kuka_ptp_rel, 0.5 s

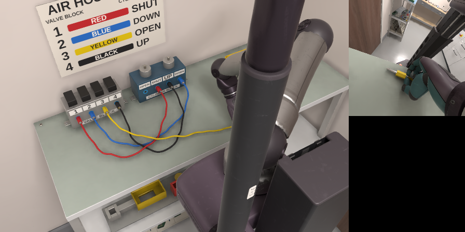R joints 60 79 48 92 111 -87 33, 353 -241 -5, -4 -24 -97, -99 15 0, 0, tips 18 35 105, 19 54 107, 6 44 66, -10 40 59, -21 39 54. Torso joints 826. Base. Camera -266 365 964, 60 -30 -74, -47 -88 -3

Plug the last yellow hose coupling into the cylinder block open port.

PTP_REL {A1 -3.33, A2 -4.02, A3 3.64, A4 5.37, A5 -1.66, A6 -2.59, A7 -2.65}
SET_thumb({thumb_x -0.8, thumb_y -3.4, thumb_z 2.6})
SET_index({index_x -0.9, index_y 3.7, index_z 3.4})
SET_middle({middle_x 0.1, middle_y 1.1, middle_z -2.4})
SET_ring({ring_x -0.8, ring_y 1.5, ring_z -2.3})
SET_little({little_x -0.3, little_y 1.1, little_z -2.0})
